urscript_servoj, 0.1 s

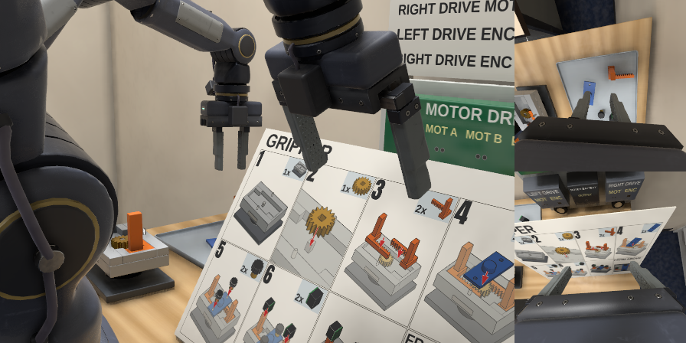R joints -4 -15 3 130 -30 45 22, 352 -240 272, 43 0 -91, -1 -100 0, 110. L joints 1 51 -15 56 -6 73 67, 603 311 149, -5 -4 -100, 97 -25 -4, 36. Torso joints 531. Base. Camera -29 -571 379, 61 76 -22, 79 -62 1
servoj([-0.0750, -0.2547, 0.0603, 2.2676, -0.5225, 0.7797, 0.3754]) # right
rq_move(0) # right
servoj([0.0259, 0.8926, -0.2611, 0.9822, -0.1132, 1.2786, 1.1685]) # left
rq_move(171) # left
set_torso([0.531])
set_base([0.000, 0.000, 0.0000])

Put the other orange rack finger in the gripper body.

servoj([0.0354, 0.9514, -0.2906, 0.9377, -0.1001, 1.2188, 1.2695]) # left
rq_move(164) # left
set_base([0.000, 0.000, -0.0001])
